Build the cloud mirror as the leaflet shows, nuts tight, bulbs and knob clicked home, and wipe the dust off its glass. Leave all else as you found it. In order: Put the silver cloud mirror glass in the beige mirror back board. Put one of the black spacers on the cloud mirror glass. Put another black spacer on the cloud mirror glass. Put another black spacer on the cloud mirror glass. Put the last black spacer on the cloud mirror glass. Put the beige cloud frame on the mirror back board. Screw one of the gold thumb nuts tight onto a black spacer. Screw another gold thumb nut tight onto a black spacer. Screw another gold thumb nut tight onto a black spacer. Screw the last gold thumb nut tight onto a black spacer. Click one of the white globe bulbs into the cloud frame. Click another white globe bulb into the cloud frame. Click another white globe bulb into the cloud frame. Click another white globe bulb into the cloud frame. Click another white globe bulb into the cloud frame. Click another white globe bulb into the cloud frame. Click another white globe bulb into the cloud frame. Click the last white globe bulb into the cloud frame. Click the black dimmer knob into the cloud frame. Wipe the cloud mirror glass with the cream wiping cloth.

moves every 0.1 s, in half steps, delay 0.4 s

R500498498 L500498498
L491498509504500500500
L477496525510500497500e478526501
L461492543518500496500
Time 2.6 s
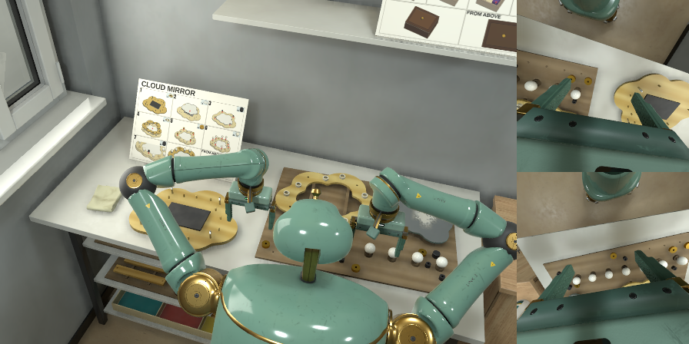C540 R580746459500600500403500525110e646711437 L500756492500600500403500524110e429709480

L448490558524500495500
L441488565525500493500
R500500500 L439488567525500493500
L437488568528500495500
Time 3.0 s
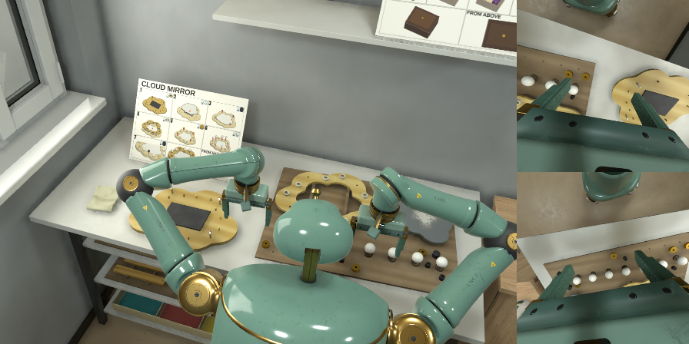C540 R580745459500600500403500525110e646710437 L497755496501600505403500524110e427711479

L440486569528500495500
L440486569528500495500
L438486570528500495500
L438484570528498495500
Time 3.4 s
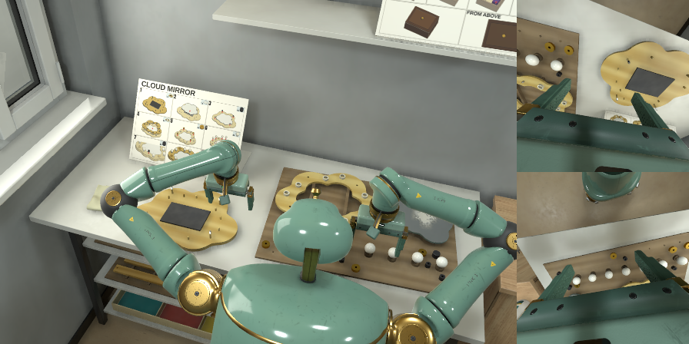C540 R580745460500600500403500525110e646710437 L484753510507597523403501524110e416720475

L439484567529498493500
L439484567529500493500
L437484568528500495500
L437484568528500495500
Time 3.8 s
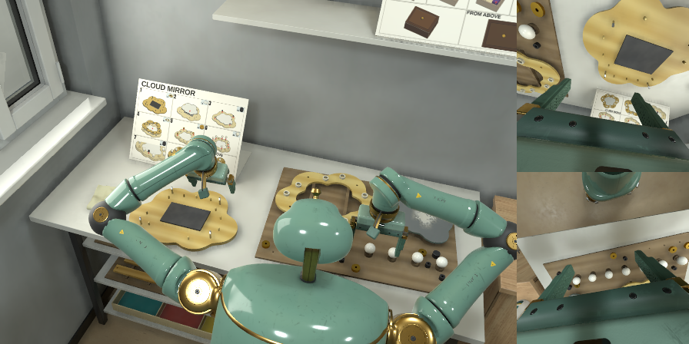C540 R580746460500600500403500525110e646710437 L470750526511590542403500525110e409729469

L437482568530500495500
L441482563527500493500
L444484559525500493500
L453486550522500495500
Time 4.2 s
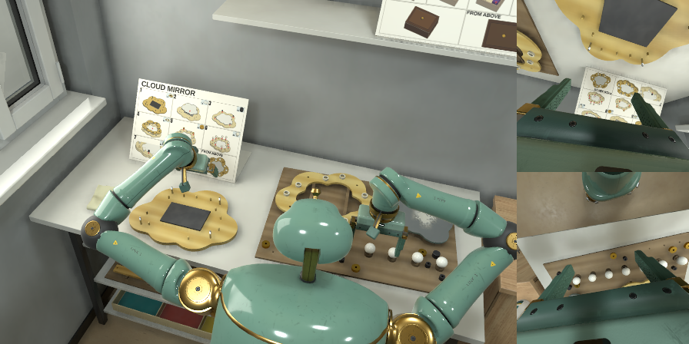C540 R580745460500600500403500525110e646710437 L457747541515579559403500524110e404736464

L466488536518500498500
L480490520512500499500
L491494509
hold
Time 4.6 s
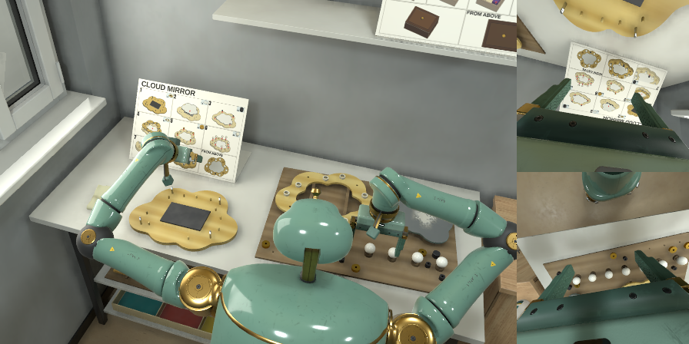C540 R580745460500600500403500525110e646710437 L444744556519565573403500525110e401741460

hold
hold
hold
hold
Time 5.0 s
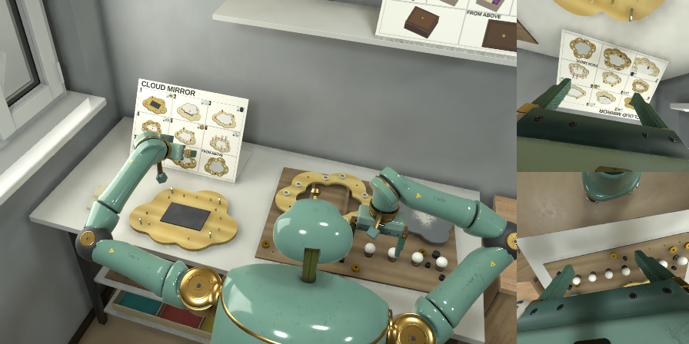C540 R580745460500600500403500525110e646710437 L441743559519562576403500525110e401741459

L502498498
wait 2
L500498498
E510500
E534499
E562498
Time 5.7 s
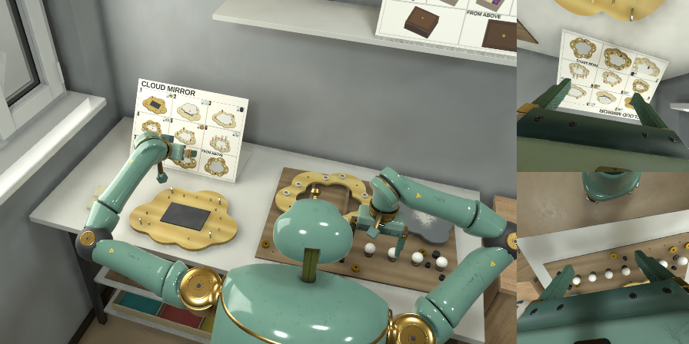C540 R580745460500600500403500525110e646710437 L441743559519562576403500525110e401741459

E581497
E578497
E554498
hold
hold
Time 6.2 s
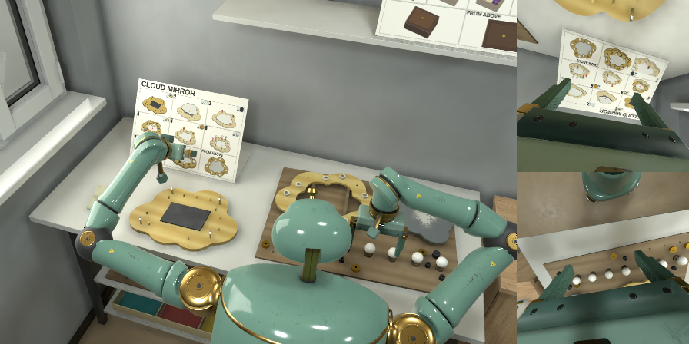C540 R580746460500600500403500525110e646710437 L441743559519562576403500525110e401741459

hold
hold
hold
hold
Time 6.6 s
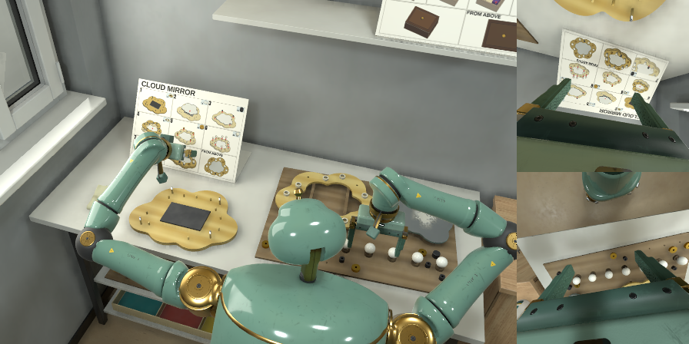C540 R580745460500600500403500525110e646710437 L441743559519562576403500525110e401741459

R520502504504500499500 L501500490494500500500
R545506509509500498500 L501502482485500502500
R566510515514500496500 L506502473477500506500
R581510522518500495500 L506506466472500509500
R588512521518500495500 L506508464471500508500
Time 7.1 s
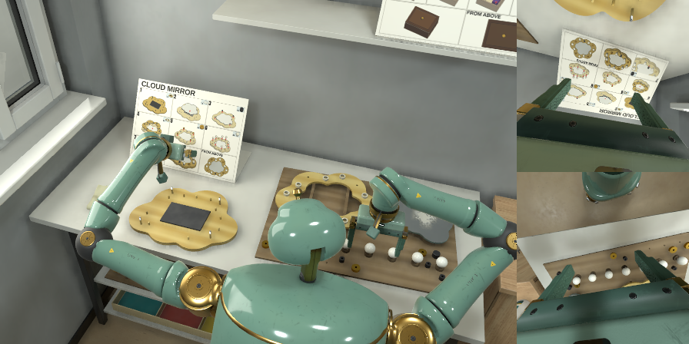C540 R581746460500600500403500524110e646710437 L441743558519562576403500525110e401741459

R589512522518500495500 L504506464471500508500
R588510521518500495500 L504506464469500508500
R588510521519500493500 L504506464469500508500
R589512522521500494500 L506506464469500508500
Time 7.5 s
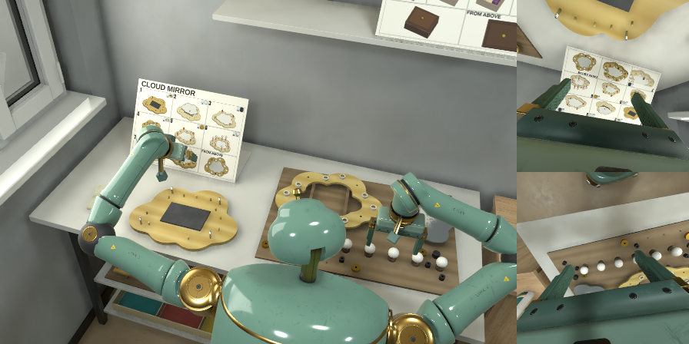C540 R596748464502599511403500524110e654714427 L442744552516575564403500525110e402739462

R589512522520502495500 L504506464469500508500
R589512524518502495500 L505506462471500508500
R587512523519500493500 L504504464471500508500e514472508
R574510519516500494500e505524447 L505504470473500507500
